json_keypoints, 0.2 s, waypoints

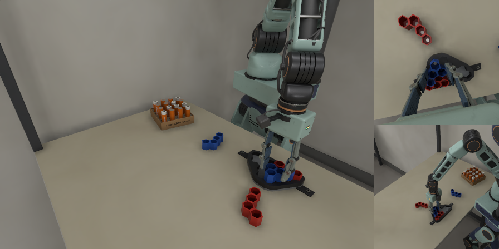R 294 358 56, 0 -1 -100, 21 -98 1, 52. Base. Camera 723 664 462, -39 -78 -50, -89 45 0
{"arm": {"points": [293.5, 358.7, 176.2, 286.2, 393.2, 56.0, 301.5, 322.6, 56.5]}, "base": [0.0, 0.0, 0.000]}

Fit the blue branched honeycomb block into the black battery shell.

{"arm": {"points": [293.4, 358.6, 171.2, 287.2, 388.9, 51.0, 300.6, 326.9, 51.5]}}
